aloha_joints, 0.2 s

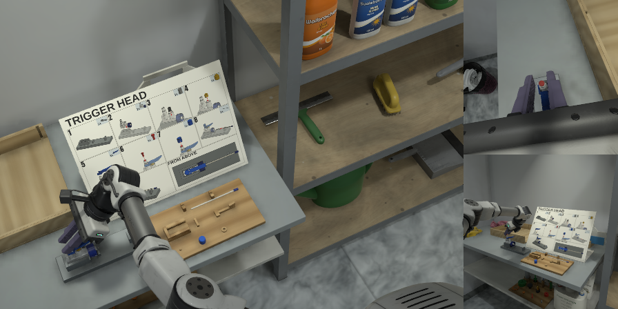R joints -68 105 114 57 112 83 -99, 681 606 108, -22 70 -68, 95 31 0, 20. Torso joints 555. Base. Camera -91 262 1422, 59 -4 -80, -12 -99 -4
[-1.196, 1.829, 1.991, 1.000, 1.956, 1.448, -1.727, 0.18, 0.555, 0.000, 0.000, 0.000]

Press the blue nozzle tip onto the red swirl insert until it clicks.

[-1.197, 1.858, 1.976, 1.015, 1.941, 1.473, -1.719, 0.25, 0.555, 0.000, 0.000, 0.000]
